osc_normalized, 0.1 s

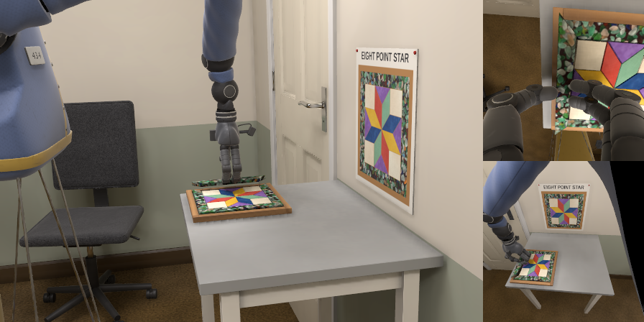R 591 207 43, 0 0 -100, 10 -99 0, 18, tips 0 -21 159, 15 20 160, -15 20 160. Base. Camera 536 -1298 446, 6 97 -22, 100 -7 -4

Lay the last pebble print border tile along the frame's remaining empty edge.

[0.000, 0.000, 0.000, 0.000, 0.000, 0.000, 0.96, 0.000, 0.000, 0.000, 0.000, 0.000, 0.000, 0.000, 0.000, 0.000, 0.000, 0.000, 0.000]
